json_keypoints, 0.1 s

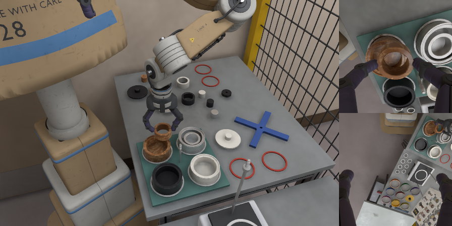R 282 -35 586, 0 0 -100, 0 100 0, 126, tips 0 -74 146, 0 74 147. L 187 238 115, 0 0 -100, 58 81 0, 51, tips 0 34 146, 0 -34 147. Base. Camera 660 -111 740, -57 45 -69, 63 78 -1
{"right": {"points": [281.9, -34.6, 706.2, 281.7, -108.0, 586.4, 281.7, 38.1, 586.0], "thumb": [0.0, -74.4, 146.1], "index": [0.0, 73.6, 146.7]}, "left": {"points": [186.6, 238.2, 235.1, 207.2, 267.2, 115.1, 165.8, 209.1, 115.1], "thumb": [0.0, 33.9, 145.8], "index": [0.0, -34.0, 146.5]}, "base": [0.0, 0.0, 0.000]}

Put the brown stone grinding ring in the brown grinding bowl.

{"right": {"points": [282.0, -35.3, 705.8, 281.9, -108.5, 585.9, 281.9, 37.6, 585.7]}, "left": {"points": [190.9, 217.3, 230.7, 206.1, 240.9, 110.6, 175.3, 193.3, 110.8], "thumb": [0.0, 24.1, 143.9], "index": [0.0, -20.1, 144.1]}}
